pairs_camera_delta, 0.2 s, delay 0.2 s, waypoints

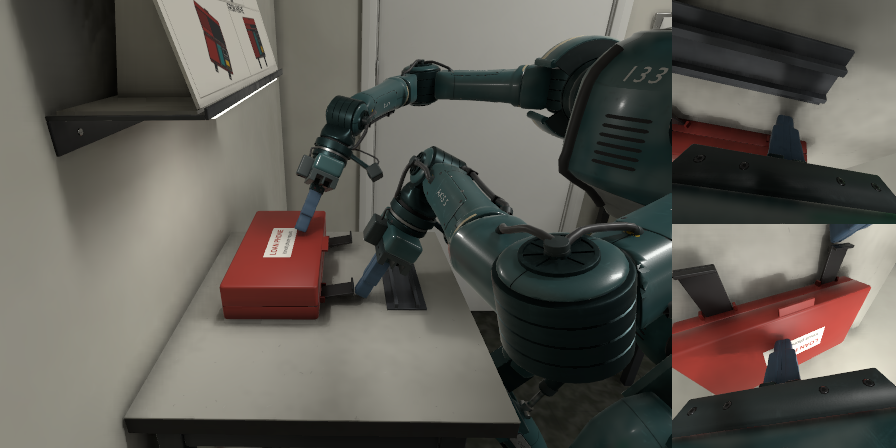R -59 1 727, -38 92 -3, 15 3 -99, 0. L 44 99 644, -46 80 37, -2 41 -91, 0. Base. Camera 378, -1 -91 -42

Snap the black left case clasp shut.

R: position x=+0 y=+10 z=+4 grip=+4 | L: position x=+0 y=+0 z=+0 grip=+4 | base forward=+0 left=+0 turn_left=+0.0
